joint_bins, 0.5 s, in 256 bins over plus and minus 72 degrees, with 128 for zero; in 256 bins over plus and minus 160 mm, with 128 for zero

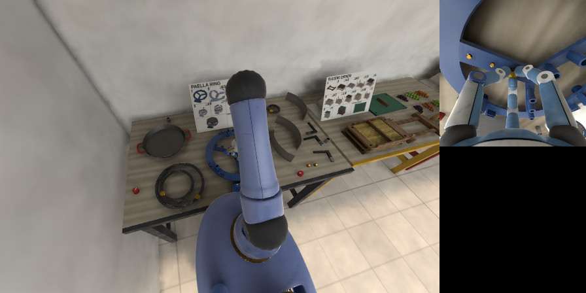R joints 0 43 -16 116 27 24 -29, 458 -90 44, 0 0 -100, 99 -12 0, 10, tips 0 -13 145, 11 6 146, -12 7 146. Torso joints 592. Base. Camera 11 132 807, 57 -15 -81, -25 -97 0

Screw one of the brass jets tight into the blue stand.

117 131 115 128 147 132 165 21 128 128 128 128 128 128 128 128 128 128 128 128 128
